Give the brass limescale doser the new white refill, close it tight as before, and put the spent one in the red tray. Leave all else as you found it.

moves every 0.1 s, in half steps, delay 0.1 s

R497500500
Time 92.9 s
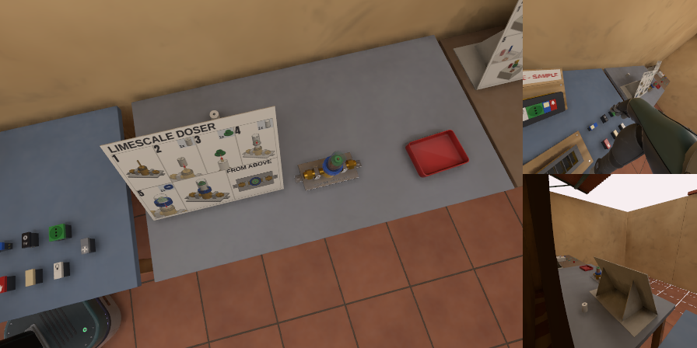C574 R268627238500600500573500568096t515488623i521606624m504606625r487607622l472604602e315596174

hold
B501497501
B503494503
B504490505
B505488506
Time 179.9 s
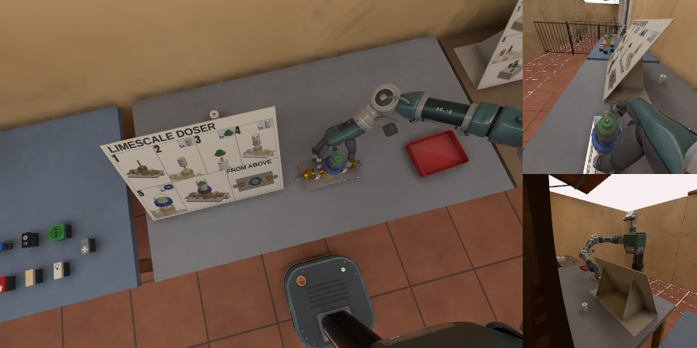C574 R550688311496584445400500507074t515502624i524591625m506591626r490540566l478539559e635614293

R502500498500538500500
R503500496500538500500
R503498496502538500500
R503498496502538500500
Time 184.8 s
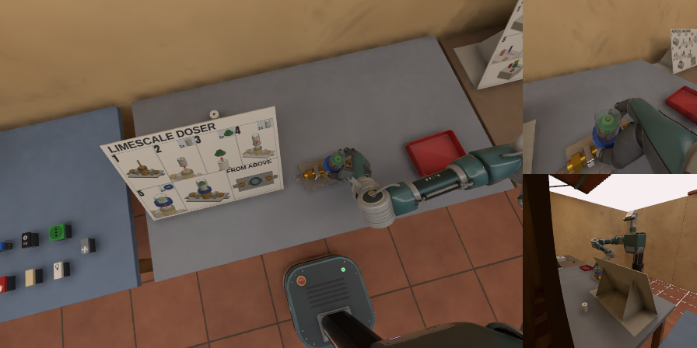C574 R551688309454584529554501584050t515515625i524579626m506580625r490540561l479540555e636626292

R500496502502462500500r500501497l500501498
R500496502500460500500
R500496502500462500500e551476483
R500498502500462500500r500501499l500501498
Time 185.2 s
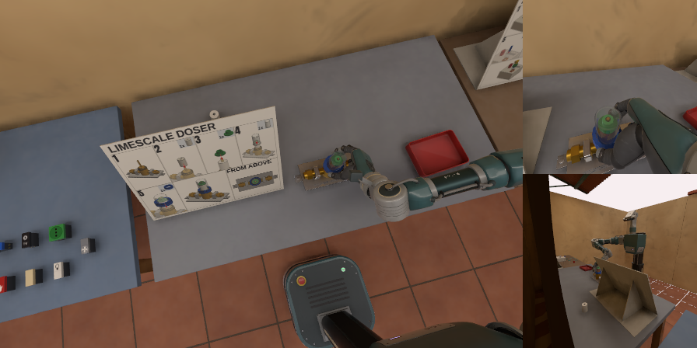C574 R552688309448584516530500595050t515515625i524579626m506580625r490540557l478541552e647625288

R498496502502462500500
R498496502500462500500
R498498502500462500500r499502499e530474486
R498498502500462502500
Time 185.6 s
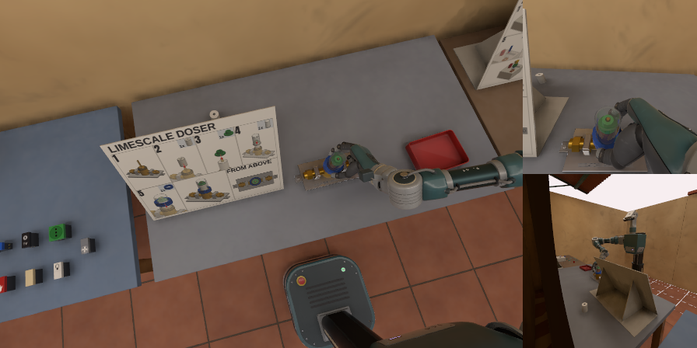C574 R552688310446584499500501600050t515514625i524579626m506580625r490541556l478542551e656619285

R498498500500460502500
R496498499500462500500
R496498499500462500500
R496498499500462500500e489450504
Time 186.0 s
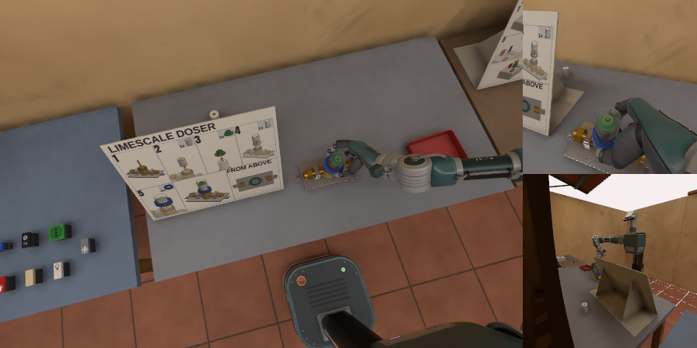C574 R552688310447584486475501597050t515514625i524579626m506579625r490543556l478542551e659615283

R496498499500460500500
R496498499500462500500
R494498499502462502500
R494496501502462502500
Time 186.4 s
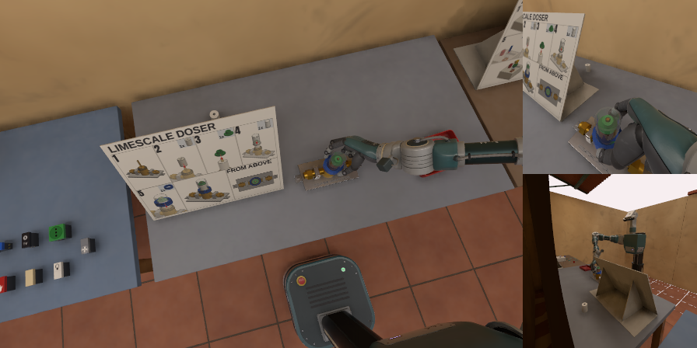C574 R551688310453584472449501586050t515514625i524579626m506579625r490543556l478542551e654603285

R496494501502462500500e437444513
R496496501500464500500e454470509
R496496499500462500500t504534491i499484496m500485496e466492509
R496496499500462500500
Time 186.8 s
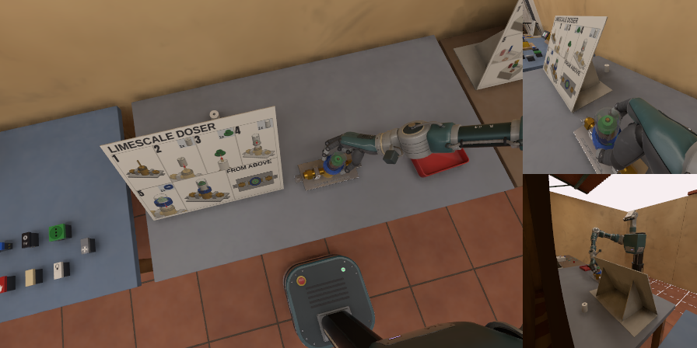C574 R551688310462584461428500569050t515513625i523578626m506578625r490543556l478542551e642593288

R496496499500462500500e468506511
R496496499500462500500e472516512
R496496499500462500500e476520511
R494494499500462500500e478526511
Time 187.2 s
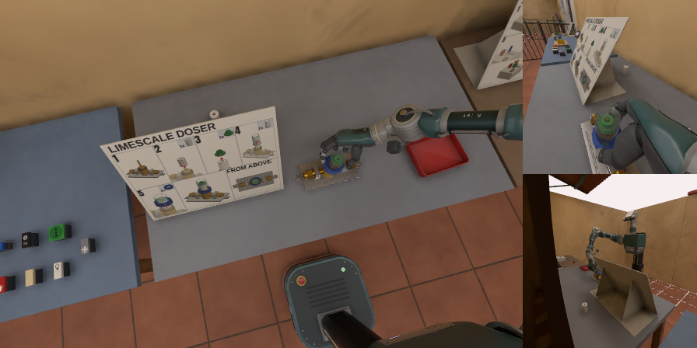C574 R551688311476584451410500544050t516514624i524579625m506579625r490543556l478542551e634594290

R494494499500462500500e476532513
R494494497500462500500e476536513
R494496497500462500500
R494496497500462500500e472538510
